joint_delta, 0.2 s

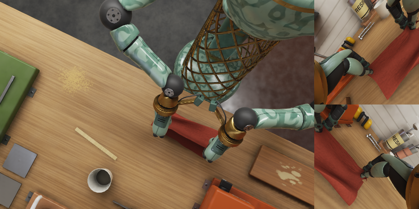R joints 75 37 75 106 31 62 -93, 444 -89 47, 0 0 -100, 100 7 0, 0, tips 12 36 106, 19 44 106, 5 43 108. L joints 40 20 120 102 12 83 -123, 442 62 50, 1 -1 -100, -100 6 -1, 0, tips 12 -33 106, 17 -44 106, 5 -42 107. Torso joints 799. Camera 478 -83 936, -10 -6 -99, -44 90 -1

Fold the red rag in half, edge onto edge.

R515523503583487576554500t502519493i497486494m499491495 L498521491560502515495500t502482493i499512495m500509495
